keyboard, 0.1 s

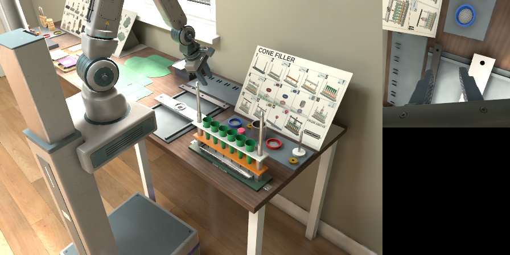R 18 624 1212, 35 92 20, -45 35 -83, 38. Base. Camera 832, -4 58 81, 100 7 0

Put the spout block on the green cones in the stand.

> a15 f13 w12 k1 e2 j3
